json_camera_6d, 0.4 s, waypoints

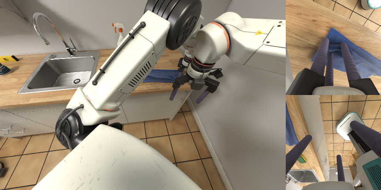R 190 -5 443, 0 57 82, 79 50 -35, 116. L 295 -136 742, 0 57 82, -75 54 -37, 40. Camera 1474, 0 -57 -82
{"right": {"position": [0.190, -0.005, 0.443], "rotation": [0.616, -0.648, 0.449, 0.788, 0.505, -0.353], "gripper": 0.116}, "left": {"position": [0.295, -0.136, 0.742], "rotation": [0.657, 0.619, -0.431, -0.754, 0.540, -0.375], "gripper": 0.040}}

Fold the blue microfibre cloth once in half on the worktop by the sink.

{"right": {"position": [0.190, -0.005, 0.443], "rotation": [0.616, -0.648, 0.448, 0.788, 0.505, -0.353], "gripper": 0.116}, "left": {"position": [0.303, -0.149, 0.750], "rotation": [0.657, 0.619, -0.431, -0.754, 0.539, -0.376], "gripper": 0.076}}
